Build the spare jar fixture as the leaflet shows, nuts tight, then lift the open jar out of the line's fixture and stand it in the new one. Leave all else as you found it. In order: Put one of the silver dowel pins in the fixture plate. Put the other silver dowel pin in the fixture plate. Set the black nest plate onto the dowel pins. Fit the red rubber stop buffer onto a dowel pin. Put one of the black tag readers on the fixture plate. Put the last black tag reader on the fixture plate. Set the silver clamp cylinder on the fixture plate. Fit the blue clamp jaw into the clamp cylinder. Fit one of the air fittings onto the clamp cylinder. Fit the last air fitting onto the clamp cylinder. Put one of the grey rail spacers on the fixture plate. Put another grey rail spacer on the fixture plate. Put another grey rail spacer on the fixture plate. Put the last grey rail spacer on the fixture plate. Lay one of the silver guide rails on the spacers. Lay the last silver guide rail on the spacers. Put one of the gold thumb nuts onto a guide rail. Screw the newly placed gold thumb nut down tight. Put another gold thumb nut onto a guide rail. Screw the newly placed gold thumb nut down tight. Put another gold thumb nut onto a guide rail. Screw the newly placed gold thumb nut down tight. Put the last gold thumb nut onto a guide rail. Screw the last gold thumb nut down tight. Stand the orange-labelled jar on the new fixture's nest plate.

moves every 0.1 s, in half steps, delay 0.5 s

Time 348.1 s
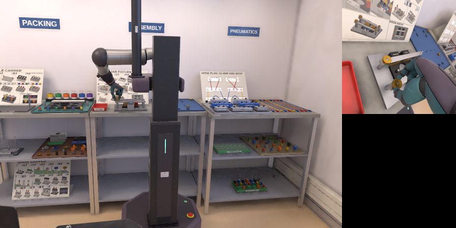C515 R403601719500600500569500573007t512534622i516568625m506545563r490543556l478542551e405523613

Rt510517494i503473490
hold
hold
R500502498500508502500t509528487i502466483
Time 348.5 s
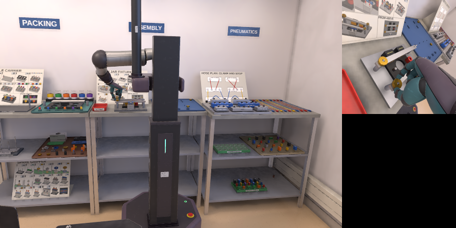C515 R403601719500600500578500562007t510533622i517567625m506545563r490543556l478542551e405524616

R500504498500516502500t509530486i502464482
R500504498500522502500t510533484i504461480
R502504498500524500500t511533484
R503502496500526500500e495514521
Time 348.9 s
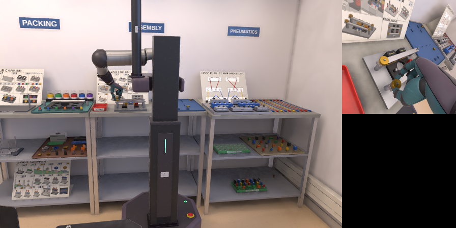C515 R403600719500600500573500569008t513532622i520566625m506545563r490543556l478542551e405523615

R503502496498526500500t514534484
R503502496498520500500
hold
Rt516534483
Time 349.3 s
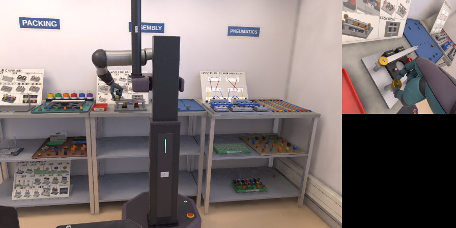C515 R403601719499600501578500562007t511533622i517566625m506545563r490543556l478542551e404523617

R502498498500498500500
hold
Rt517535482i507462481
hold
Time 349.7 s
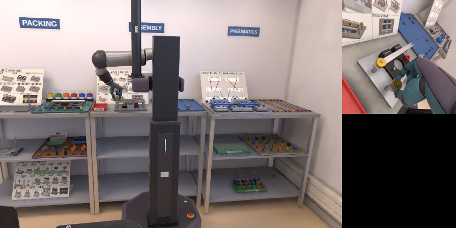C515 R403601719500600500584500554007t510533622i517565625m506545563r490543556l478542551e404525619

hold
Rt509519493i503480493
Rt499500500i501500500
R502498498t499498500i501502500
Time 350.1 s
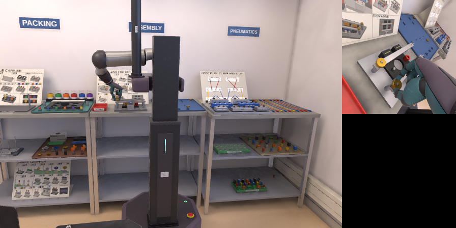C515 R403600719500600500583500556008t511532622i516565625m506545563r490543556l478542551e404524619

Rt500496500i500504500
Rt501496500i500503500
Rt500497500
Rt501495500m500499502r500499502l500499501
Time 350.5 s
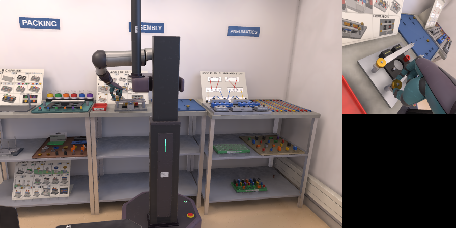C515 R403600719500600500583500556009t511531623i516566625m506545563r490543556l478542551e404524619

Rt502496501i499500500m500499506r500498504l500498504
Rt503496501m500498507r500497505l500499503
R502498498t503498501i499500500m500499507r500499506l501499505
R502490498t502499501i499501500m500500505r500500504
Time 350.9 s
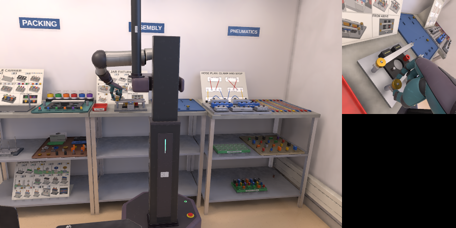C515 R403600719500600500584500555015t511527623i517570625m506545563r490543556l478542551e404524619

R504476499r500501503l500500503
R525464506500496500500t501496500i500504500r500500502l500500502
R564458516500488500500i500504500m500501501r500500502
R607464529500478500500t500497500e501462492
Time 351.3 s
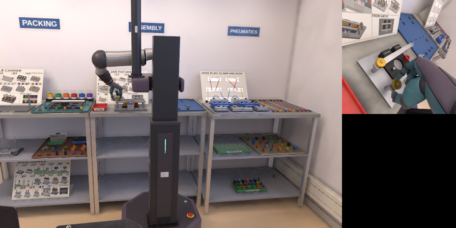C515 R403600719500600500584500555019t514523624i516571625m506543570r490540561l478540555e404524619

R644476537500468500500m500500501r500499501l501500501e499458504
R667488542500460500500e495442530
R679494546502456500500e492418562
R665496542502460500500e494400588
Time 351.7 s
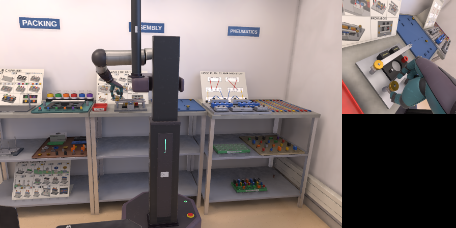C515 R406596720500600500583500556024t515520624i515574625m506543573r490541565l478540558e404521618

R634498533502468498500
R603498524502476498500
R584498519502480498500
R576498518502482498500e532402608
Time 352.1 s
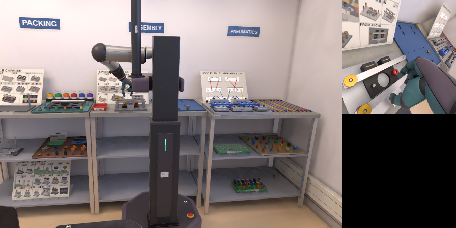C515 R429593726499600499570501572026t515518624i515575625m506543574r490540566l479539559e403512622

R576498516500482498500e529430600
R580498517500482498500e508494568
R584498517500482498500e485558542
R584498519502480498500e475598532
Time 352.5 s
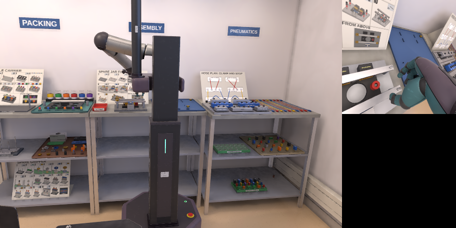C515 R448593731499600500557501582026t515518624i515575625m506543574r490540566l479540559e404495639

R585496523502478500500e480602548
R610496531502470500500e491618586
R639496540502462500500
R667496546502456500500
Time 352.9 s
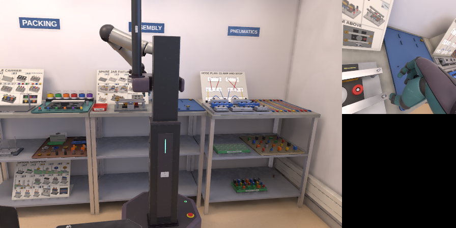C515 R460593734500600499550501587026t515518624i515575625m506543574r490540566l479540559e406490652

R679496548502454500500
R683498547502454500500
R683500545502454500500e660578705
R684504543502454500500e688566685
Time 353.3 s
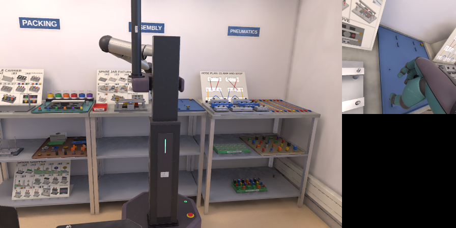C515 R476593739500600499537501593026t515518624i515575625m506543574r490540566l479540559e405508664

R682512541502454500500e700560657
R666532536500456502500e694558621
R641554530500462502500e673560584
R598562519500474500500e626550548
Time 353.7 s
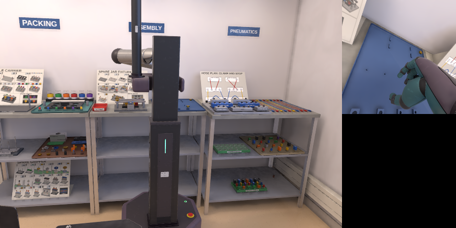C515 R504593747500600499513501599026t515518624i515575625m506543574r490540566l479540559e421525697

R559558509502486500500
R526540504
hold
hold
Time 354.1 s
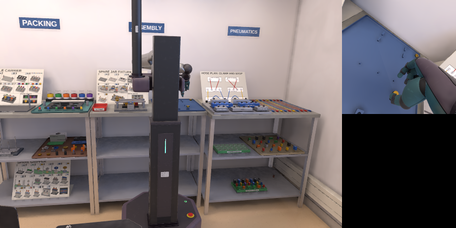C515 R531597754500600499488501599026t515518624i515575625m506543574r490540566l479540559e451534719

hold
hold
hold
hold
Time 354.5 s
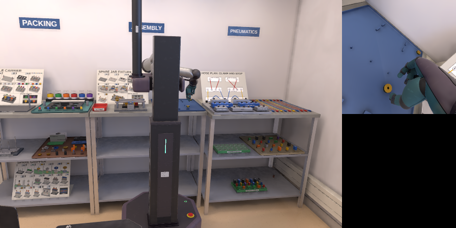C515 R538605755500600499482500598026t515518624i515575625m506543574r490540566l479540559e461539722

hold
R498498498
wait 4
R500504498
R500512498
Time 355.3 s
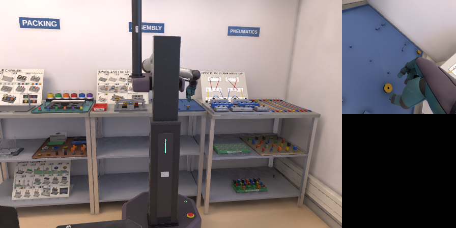C515 R538605755500600500482500598026t515518624i515575625m506543574r490540566l479540559e460539722

R500528498
R500540498500498500500
R502550498e507528495
R502550498e507532493
R502542498
R501532496
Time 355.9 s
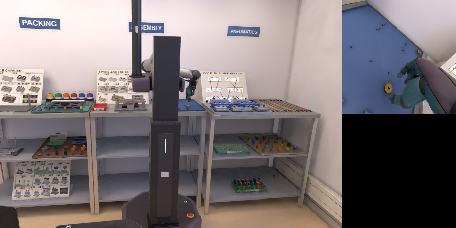C515 R538606755500600500482500598026t515518624i515575625m506543574r490540566l479540559e461540722

hold
hold
R500502498
Rt500505500i500496500
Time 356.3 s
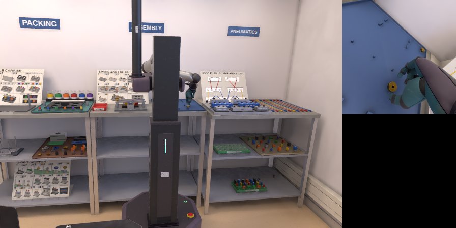C515 R538614755500600500481500598026t515518624i515575625m506543574r490540566l479540559e462544721

hold
R500500498t500505500i500496500
Rt500504500i500496500
Rt500503500i500496500
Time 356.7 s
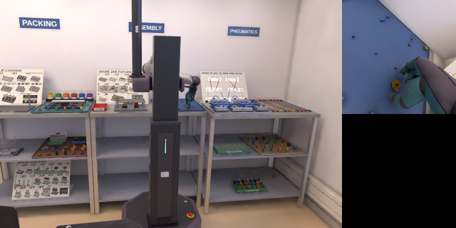C515 R538617755500600500481500598026t515518624i515575625m506543574r490540566l479540559e462545720

Rt500503500i500496500
Rt500504500i500496500
Ri500496500
Rt500504500i500496500
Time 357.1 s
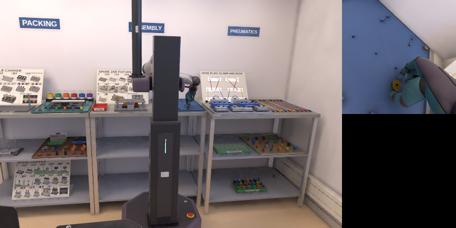C515 R538617755500600500481500598019t515524624i515571625m506543574r490540566l479540559e462545720

Rt500499500i499500500
Rt500504499i500495499m500500499
Rt501510497i502491497m500500497r500500497l500500498
Rt501513496i502488496
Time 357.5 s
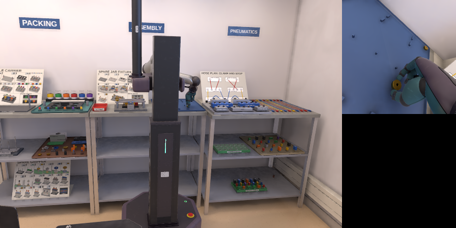C515 R538617755500600500481500598012t515527624i515567625m506543574r490540566l479540559e462545720

R500500498m500500497r500500497l501500497
Rt501512497i501488497m500500497r500500497
Rm500500497r500500497l501500498
Rm500500497r500500497l500500498
hold
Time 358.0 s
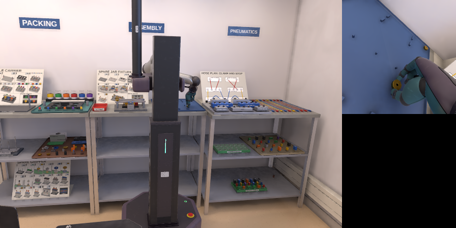C515 R538617755500600500481500598010t515529624i516565625m506544572r490540564l479540558e462545720

Rm500500497r500501497l500500498
hold
Rm500500497l500501498
Rr499501498
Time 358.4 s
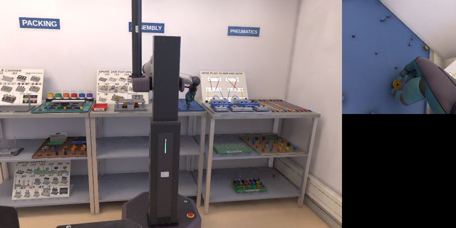C515 R538617755500600500481500598010t515529624i515564625m507544568r490540560l479540555e462545720

hold
R500496498m500501499r500501499l500501499
R500486498
R500470498m500501499r500502499l500501499
R500438500
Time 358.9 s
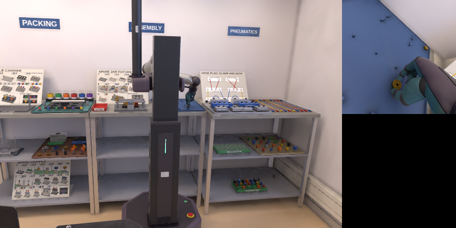C515 R538617755500600500481500598010t515529624i515564625m507544564r490541557l479541552e462545720

R492408499e481458505
R462388496e452444497
R427386491e416444479
R385410486e383450455
R357442482e363458432
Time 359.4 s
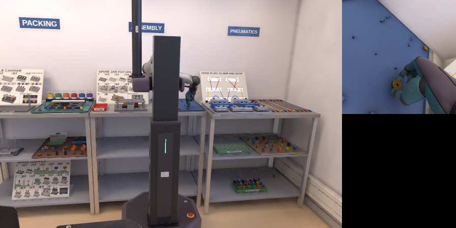C515 R538615755500600500481500598010t515529624i515564625m507545563r490543556l478542551e461543721

R341470479e352470410
R333488478e353470392
R331496478e359470377
R331498480e369468364
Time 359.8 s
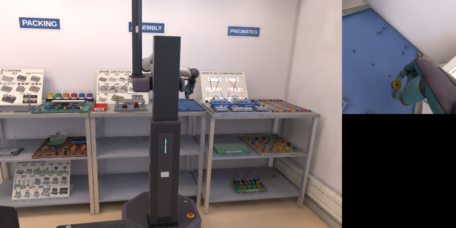C515 R531598755500600500481500598010t515529624i515564625m507545563r490543556l478542551e451534719

R331498480e381470352
R331498478e397468344
R331498478e410464338
R333500478e431464344
